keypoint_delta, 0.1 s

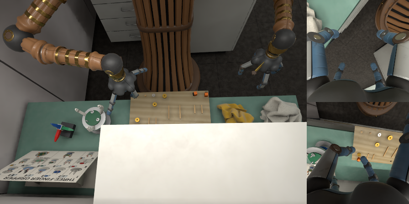R -228 934 393, 0 100 0, 79 0 -61, 30, tips 0 -24 179, 146 0 158, 0 25 179, -144 0 159. L 456 1016 514, 0 100 0, -100 0 2, 150, tips 0 85 179, 85 0 179, 0 -84 179, -84 0 179. Base. Camera 1125, -10 94 34, 99 10 0

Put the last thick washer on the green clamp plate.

R536537513503501495500500507t500500500i500500500m500500500r498500498 L500500500495500500504500500t500500500i500500500m500500500r500500500 B500500500
